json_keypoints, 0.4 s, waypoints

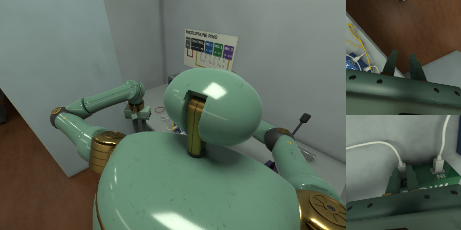R 568 -11 845, 14 -10 -98, 61 79 1, 15. L 346 334 998, 0 0 -100, -26 97 0, 27. Base. Camera -118 -41 1507, 73 32 -60, 38 -92 -2
{"right": {"points": [550.9, 0.5, 963.4, 557.6, -25.2, 845.1, 578.7, 2.4, 845.4]}, "left": {"points": [346.0, 334.0, 1118.2, 339.8, 356.7, 998.2, 352.1, 310.8, 998.3]}, "base": [0.0, 0.0, 0.000]}

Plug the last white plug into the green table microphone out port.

{"right": {"points": [559.4, -7.0, 958.8, 568.6, -30.5, 840.6, 585.6, -8.2, 840.9]}, "left": {"points": [347.3, 334.4, 1117.9, 341.1, 357.1, 997.9, 353.4, 311.2, 997.9]}, "base": [0.0, -0.1, -0.001]}
